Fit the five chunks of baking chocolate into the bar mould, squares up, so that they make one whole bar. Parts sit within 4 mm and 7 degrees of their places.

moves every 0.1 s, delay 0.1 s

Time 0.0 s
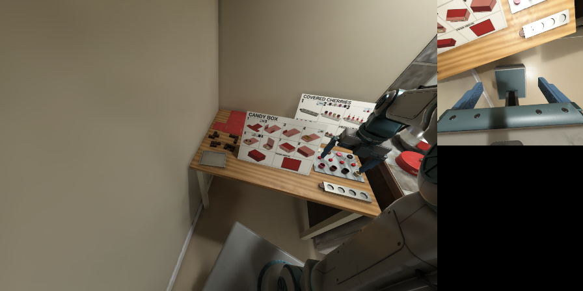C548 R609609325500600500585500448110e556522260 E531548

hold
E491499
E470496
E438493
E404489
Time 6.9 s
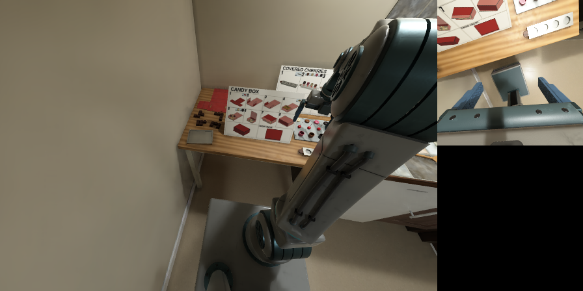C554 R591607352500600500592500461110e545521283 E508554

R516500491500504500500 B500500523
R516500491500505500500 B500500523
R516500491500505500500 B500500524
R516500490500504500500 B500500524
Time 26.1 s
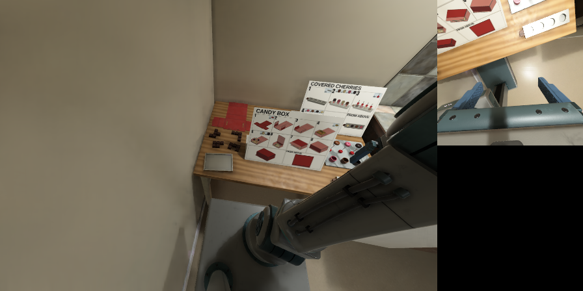C554 R623607304500600500591500458110e550518266 E508554

R496499508500503500500
R490497516500506500500
R484496527500510500500
R481495534500513500500
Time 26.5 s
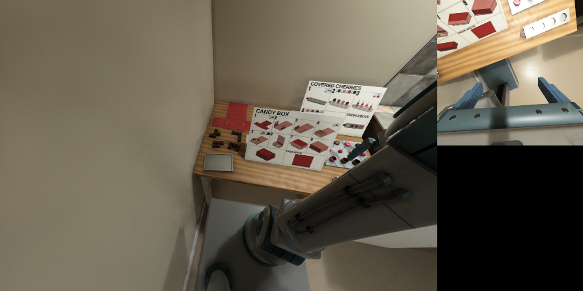C554 R621606308500600500588500453110e549518266 E508554

R479495538500515500500
R479495539500515500500
R479494539500515500500
R479494540500514500500
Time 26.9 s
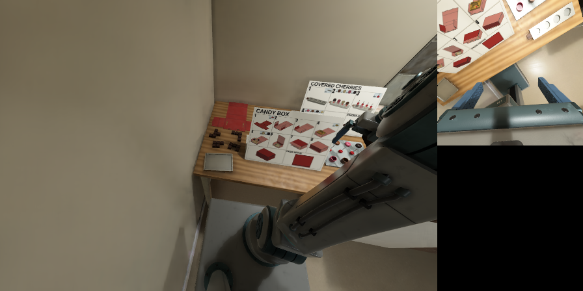C554 R612604324500600499576499435110e549518270 E508554

R479495539501514500500
R479495538501515500500
R479495538500515501500
R479495539500515501500
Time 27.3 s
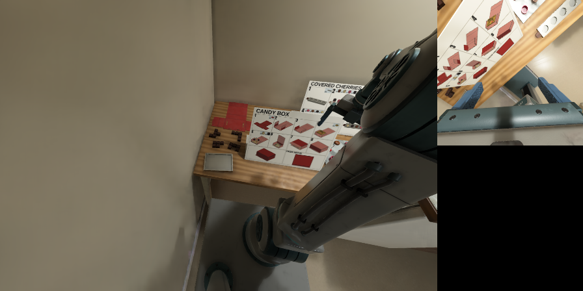C554 R604602339500600500562499422110e548519275 E508554

R478497539500514500500
R478498537501514500500
R478499536501515500500
R479499537500515500500
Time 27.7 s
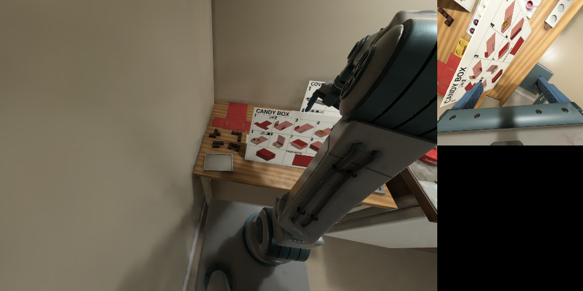C554 R595600355500600499544499410110e547521284 E508554

R478500538500515500500
R478501538500515500500
R478501538501515500500
R477501538501515500500
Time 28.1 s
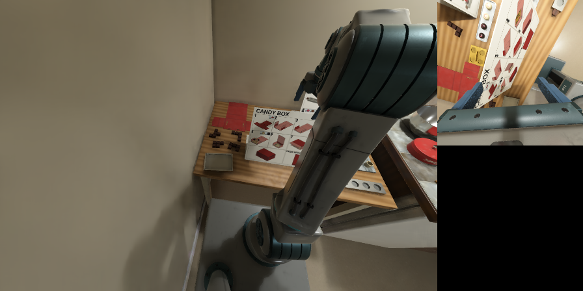C554 R585600372500600499521499402110e545525297 E508554

R478501538500515500500
R478500539500515500500
R478500538501515500500
R478500537501514500500
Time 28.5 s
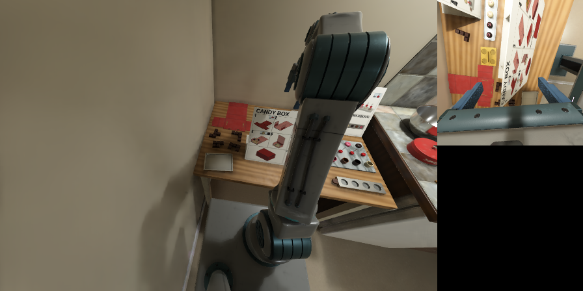C554 R576600389500600499498499400110e542532309 E508554

R482500529500512500500
R488501521500509500500
R494501510
R498500503
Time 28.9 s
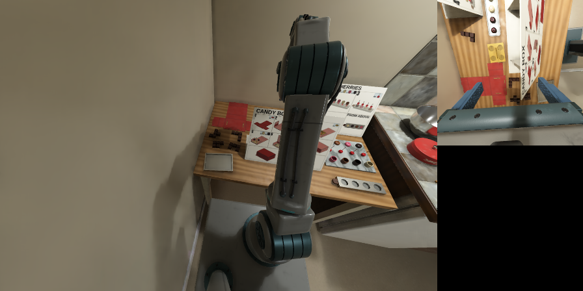C554 R569601399500600499483499401110e540536316 E508554

hold
hold
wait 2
R501500499
hold
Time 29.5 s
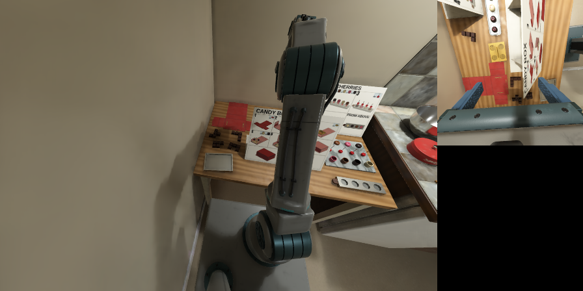C554 R569601400500600500483500401110e540537317 E508554

hold
hold
B501500500
B510500500
B523500500
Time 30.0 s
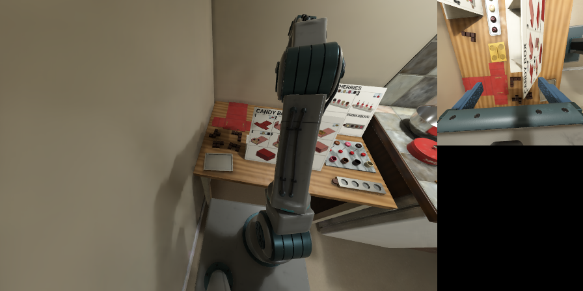C554 R569601400500600500483500401110e540537318 E508554

R501501503 B534500500
B534500499
B523500499
hold
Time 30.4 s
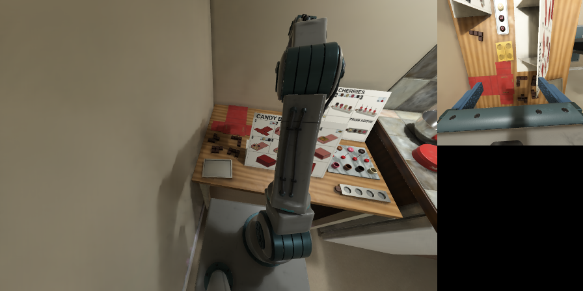C554 R569601400500600499483499401110e540537316 E508554

hold
hold
hold
hold
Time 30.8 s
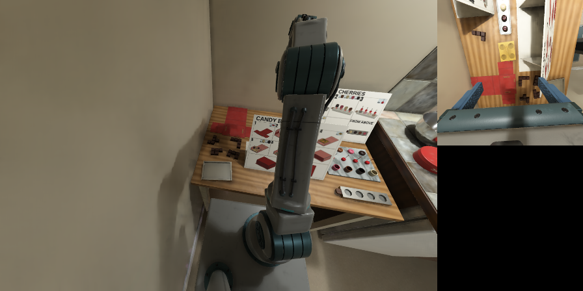C554 R569600400500600500483500401110e540537317 E508554

hold
hold
R500501500
Re500494501
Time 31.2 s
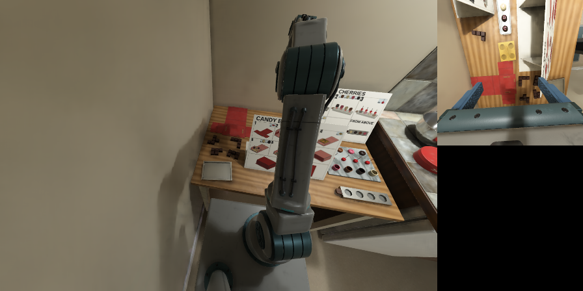C554 R569601400500600500483500401110e540537317 E508554

Re499489501
Re499486502
Re499485502
Re499483503
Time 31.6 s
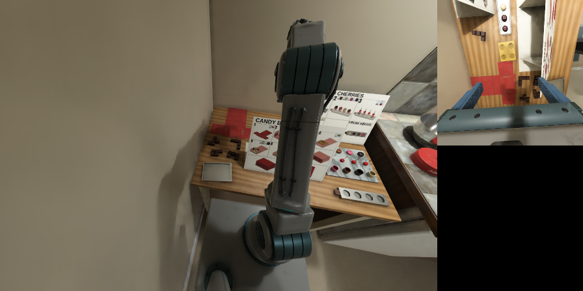C554 R569605400500600500483500401110e540537317 E508554

Re499482503
Re499483503
Re499484503
R500500500e500486503
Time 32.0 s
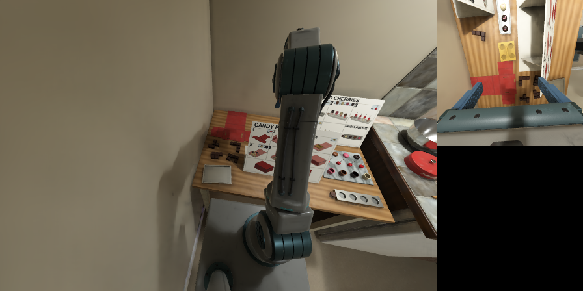C554 R569613400500600500483500402110e539538318 E508554

Re500488503
hold
R500499500e499495501
hold
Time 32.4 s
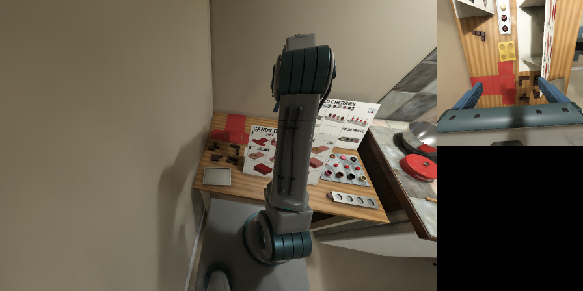C554 R569619400500600500483500402110e539539319 E508554

hold
hold
hold
R503502502500497499500
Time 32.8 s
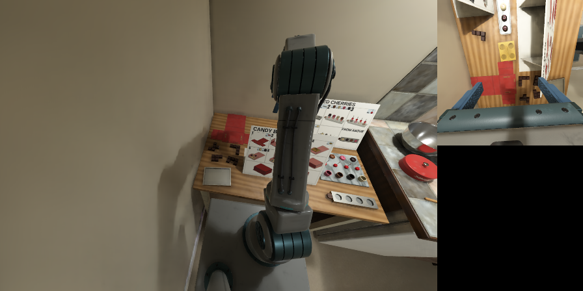C554 R569619400500600500483500401110e539539320 E508554

R507505505500493499492
R511508509500488498500
R513510511501485498489
R514512512501483497500
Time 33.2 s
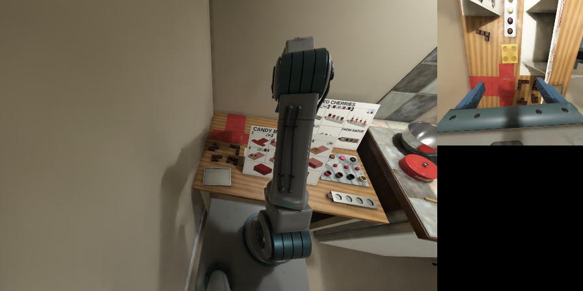C554 R572622402502600500495500400097e540541322 E508554

R515513512501483497495
R515514513501483497500
R515513513501484497495
R514512513501484497500
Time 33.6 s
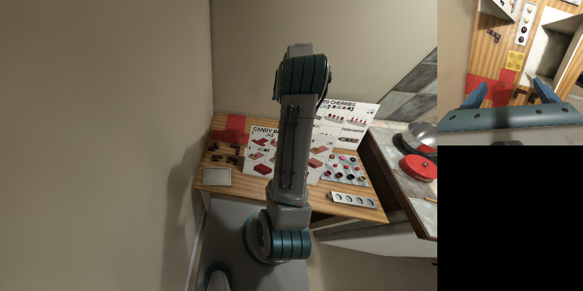C554 R578627408506600502520501402087e544545326 E508554

R514512513501483497494
R514512513501483497500
R514512512501484497495
R514513512501484497500
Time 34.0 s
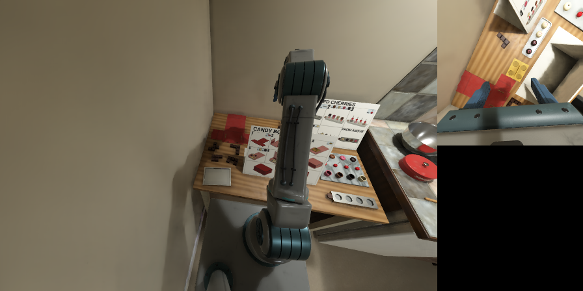C554 R584632413509599505543500410076e548550330 E508554

R515515512501483497496
R516523512502483497500
R518531512503484498495
R519536512503484498500
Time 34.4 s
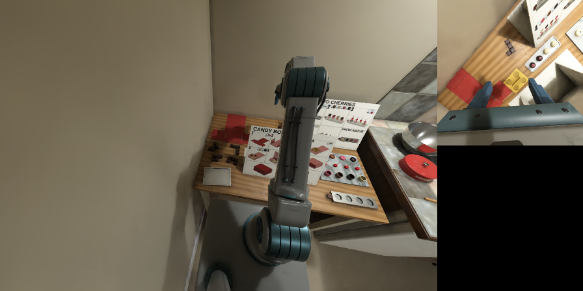C554 R591642419512599510566500425067e554556335 E508554

R519538512503483498495
R519538513504483497500
R519537515504484497495
R519536515503484498500
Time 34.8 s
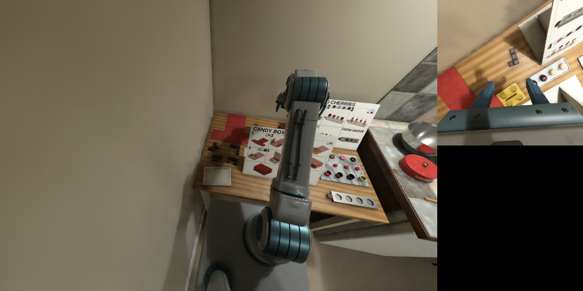C554 R599658425512598518582500443057e562566339 E508554

R519535514503484498500
R516528511503487498500
R511520508502490499500
R505510505
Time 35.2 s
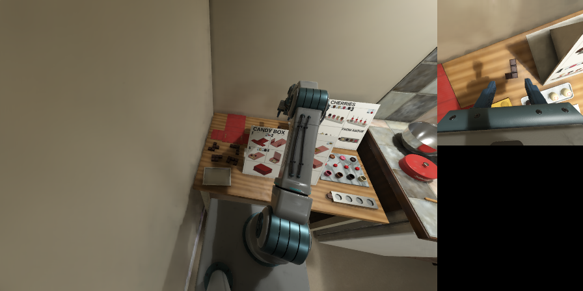C554 R605670429510597522591500458057e568574342 E508554

R502504502501499499503
hold
R499499500500500500495
hold
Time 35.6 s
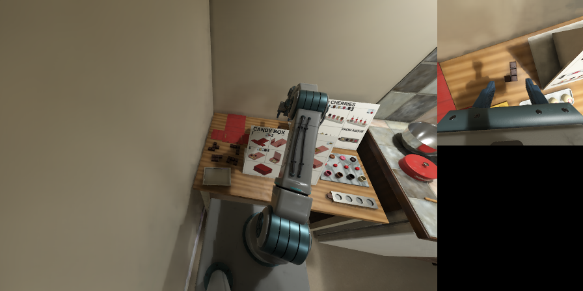C554 R606671430510597524592500461060e570577343 E508554

hold
hold
hold
hold
R501506500500500500503
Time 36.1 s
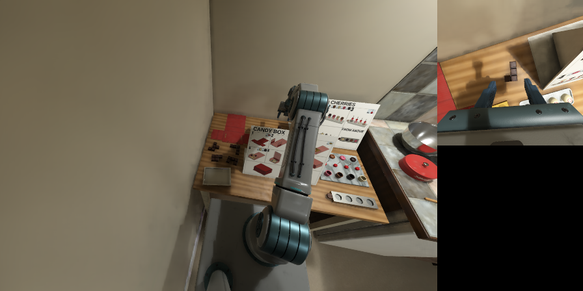C554 R606671430510597523592500461055e570577343 E508554

R502513501500500500496
R502522503499500501500
R503526504498500501495
R504530503498500501500
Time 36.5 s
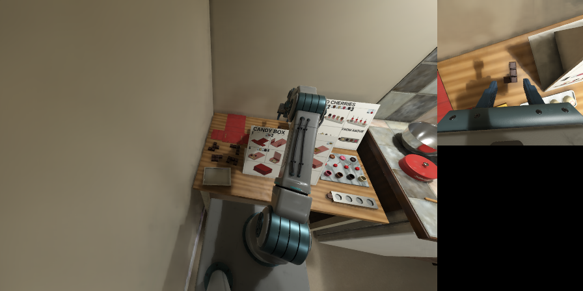C554 R607676430510597523592500461051e571581344 E508554

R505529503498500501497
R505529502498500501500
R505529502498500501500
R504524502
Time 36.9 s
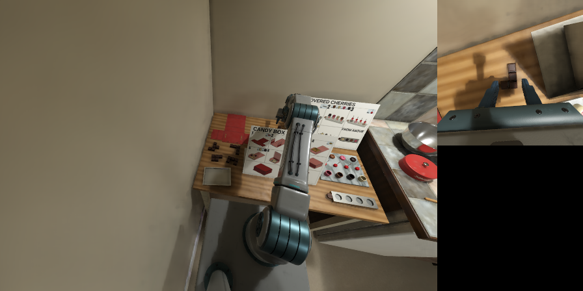C554 R609690432508598519592500461045e574597347 E508554

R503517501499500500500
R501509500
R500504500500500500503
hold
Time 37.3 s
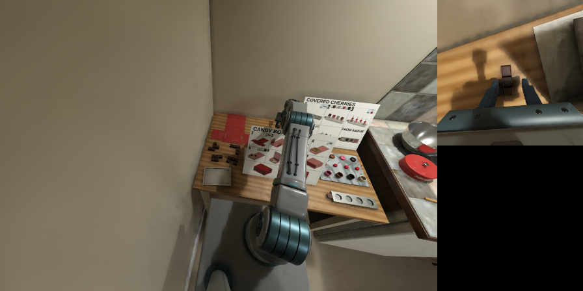C554 R610697432508598518592500461045e574602348 E508554

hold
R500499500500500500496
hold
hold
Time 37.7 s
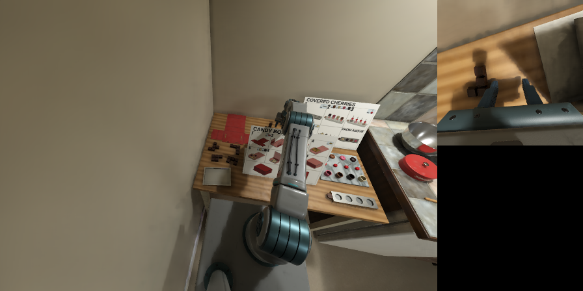C554 R610697432507598518592500461044e574602348 E508554

hold
R494499502
R486498506501499499500
R477495510502499499500
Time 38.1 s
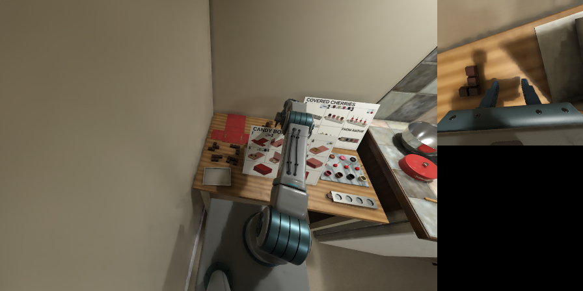C554 R607696433508598518592500461044e573602348 E508554

R472494513502500499500
R468497515
R468503514
R474506512
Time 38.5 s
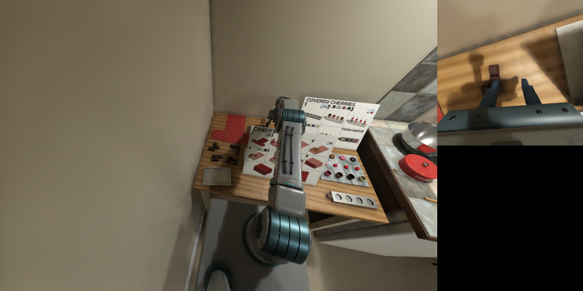C554 R596695438509598520592500461044e567601350 E508554

R483504509
R491502504501500500500
hold
R500499500
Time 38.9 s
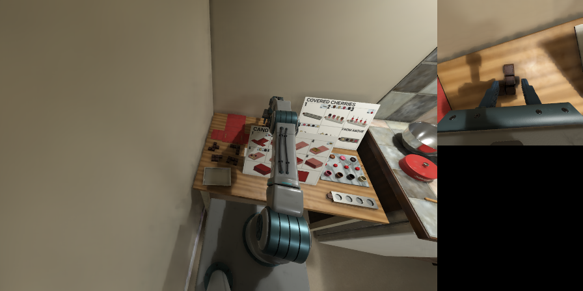C554 R590697441509597520592500461044e563604352 E508554

hold
R501501500500500500503
R501502501
R501505501500500500490
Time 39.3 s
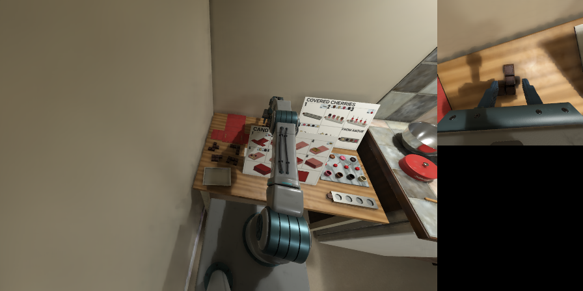C554 R590697441509597521592500461047e563604352 E508554

R501508502
R502510502500500500490
R502509502
R501506502
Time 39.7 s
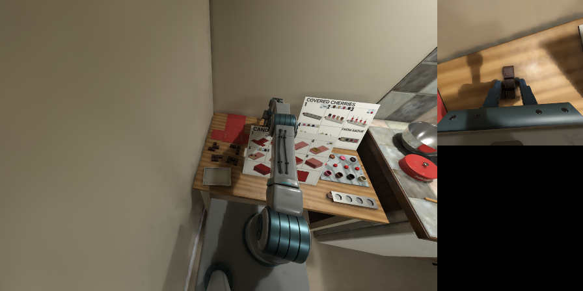C554 R591700442509597521592500461035e563609352 E508554

R500503501
R500501500
hold
hold
hold
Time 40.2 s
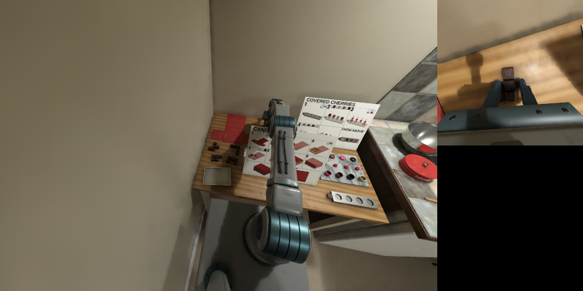C554 R591701443509597521592500461035e563611352 E508554

hold
hold
R500500501
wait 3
R500500500500500500497
